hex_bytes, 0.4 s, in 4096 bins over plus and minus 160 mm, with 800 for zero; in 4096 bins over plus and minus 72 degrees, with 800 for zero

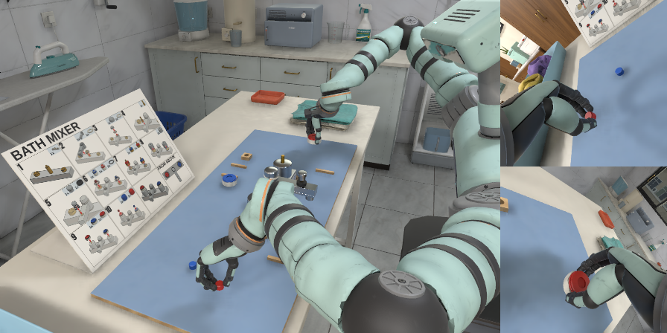R 187 505 1056, 0 100 0, -22 0 98, 35, tips 13 14 105, 20 61 105, 6 62 105. L -71 526 491, 0 100 0, 99 0 11, 10, tips 13 -28 104, 20 -49 105, 5 -50 105. Base. Camera 587, -1 50 87, 100 3 0

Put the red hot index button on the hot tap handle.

96D67959D7FF7FE6DDC1780080080080080080080080080088F8125878008017DCFFF800800800800800800800800800800800800
